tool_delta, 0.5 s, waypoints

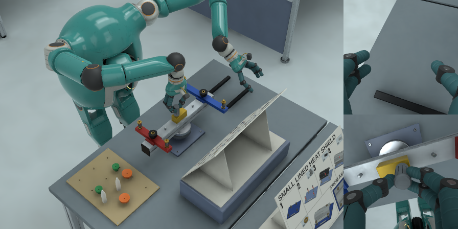R -16 1369 1337, 0 100 0, -83 0 -56, 13, tips 0 -15 145, 12 16 145, -12 15 146. L 334 1460 1574, 67 67 -33, -46 1 -89, 90, tips 0 54 146, 12 -53 147, -12 -53 146. Base. Camera 1560, -2 73 69, 100 3 0

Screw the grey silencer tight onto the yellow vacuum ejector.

R501502503499500619488t500534480i500471485m500471485 L500500500500500500501t500500500i500500500m500500501 B500500500
